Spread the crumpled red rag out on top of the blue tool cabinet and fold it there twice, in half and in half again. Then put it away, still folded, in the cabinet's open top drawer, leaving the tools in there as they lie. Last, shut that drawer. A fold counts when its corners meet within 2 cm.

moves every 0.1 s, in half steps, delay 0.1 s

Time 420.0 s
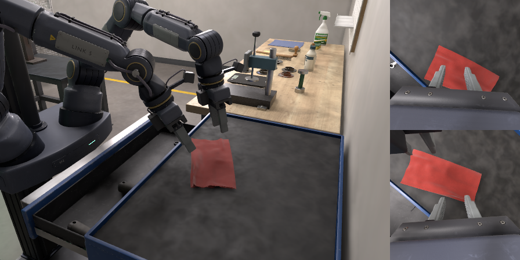C527 R497600414548588504533486406042e396517409 L519600439521598500534492406042e450530493

R509516539515534489500 L524514458507536500500
R512520532514532492500 L521518460505534501500
R514522529512528493500 L511526464503530498500
R518524520509522495500 L503530468501522495500
R516524516505512497500 L491530475501514497500
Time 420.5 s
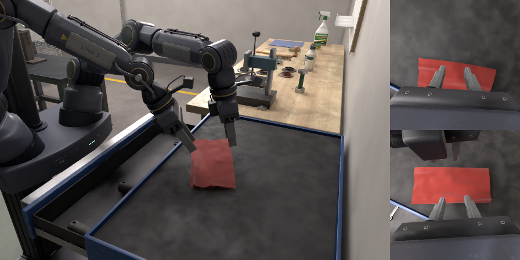C527 R500605423555584500504497400042e399515419 L525604428520598499505498400042e456546483

R514518508 L486524487501504502500
R508508502 L489514497
hold
R498500501 L497498502500500500500
hold
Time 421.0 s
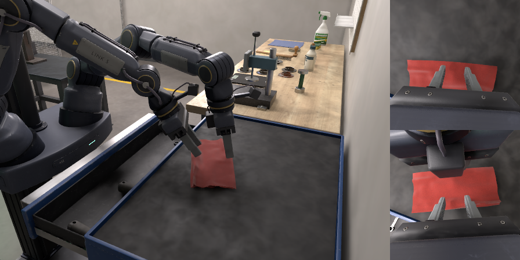C527 R503609425556583499499500400042e404518422 L524610425520598499499499400042e456548481

hold
R498522501 L498524501501500502500
R498544501 L498544501503500501500
R498546501 L498548501
R498528501 L498528501
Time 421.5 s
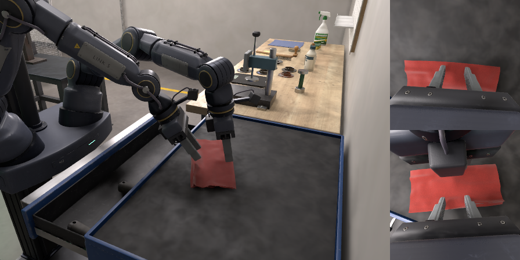C527 R503614425556583499499500400042e406519422 L524615425519598500499500400042e457550480

R498512501 L497512502
hold
L498506504
R497506499500500500493 L498506504501500502494
hold
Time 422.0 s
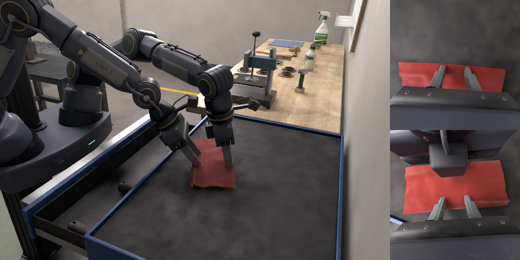C527 R503617425556583499499500400042e407521422 L524618425520598500499500400042e457550480

hold
hold
L498506501500500500500
hold
R498506501499500503494 L497506502500500500494
hold
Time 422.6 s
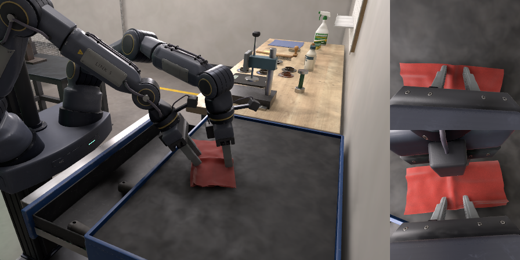C527 R503617425557582499499500400035e407521422 L524618425519598500499500400036e457551480

hold
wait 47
R496506500500500500494 L497506502501500502493
hold
hold
hold
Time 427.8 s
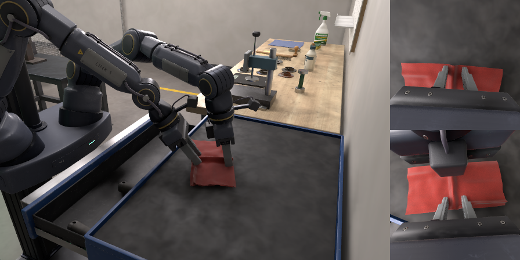C527 R503617425557582499499500400024e407521422 L524618425519598500499500400030e457551480

R497506499499502503494 L498506501500500500494
hold
hold
hold
R497506499501500502494 L497506502500500500494
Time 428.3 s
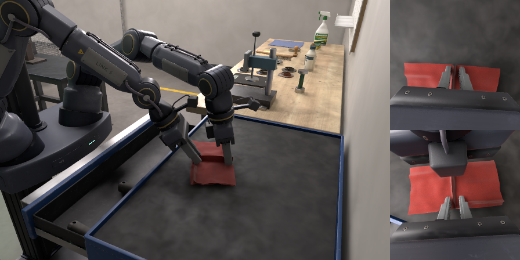C527 R503617425557582499499500400018e407521423 L524618425519598500499500400018e457551480

hold
hold
hold
R497506502498500501494 L497506502501500502494
R497506502498500501494 L497506502501500502494
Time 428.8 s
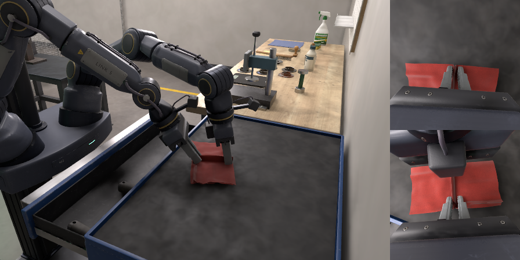C527 R503617425556583499499500400012e407521422 L524618425520598499499500400012e457550480

R497504502 L498504501
hold
hold
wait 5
R497494499 L498494501
R497480499 L498480501
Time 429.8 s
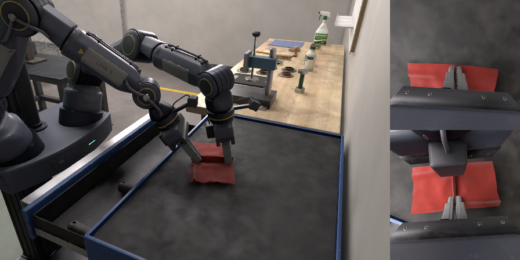C527 R503617425557582499499499400005e407520423 L524618425519598500499500400004e457551480

R497462499 L497462499499500498500
R496448500 L497448499496500498500
R496442498491500501500 L496442498490500499500
R499444494482500501500 L497442495482500501500
R499446494472500500500 L499446494475500501500
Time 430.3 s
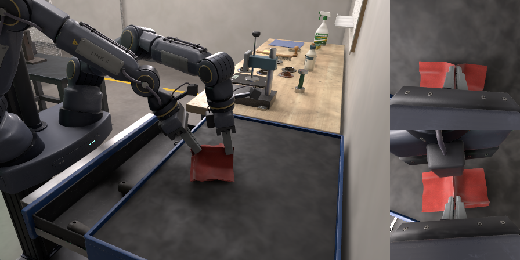C527 R503607424556583497499497400004e403517423 L524608424519598497499497400004e456547481

R498444489466500501500 L498446489468500500500
R498446485463500500500 L498448485463500500500
R499448478463500500500 L497448479463500500500
R497454471463500500500 L497454471463500500500
R496460465465500499500 L496458465466500501500
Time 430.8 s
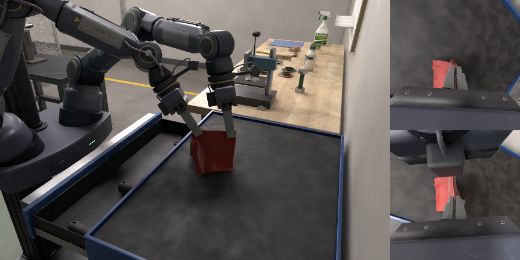C527 R503594421556579474499469405004e399513436 L524595421519594470499470405004e456537493

R498470464468500500500 L498468464469500502500
R497478467472502500500 L497478467472500500500
R498490480 L498490480484500500500
R498496492
hold
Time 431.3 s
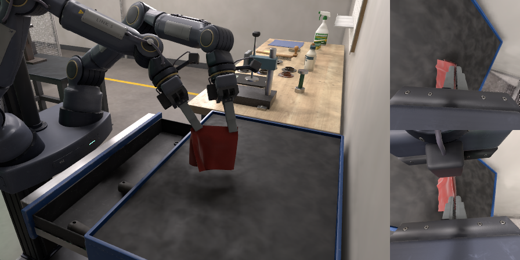C527 R503587413556570455499447415004e398514444 L524588413519584448499447415004e458535499

R497498499
hold
hold
hold
hold
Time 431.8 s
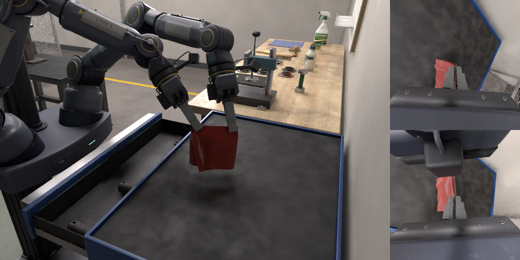C527 R503587413556570455499447415004e398514444 L524588412518583448499447415004e458535499

hold
hold
hold
R498516513 L498516513
R497534527498500501500 L499534526
R497544543 L499542542e502490531
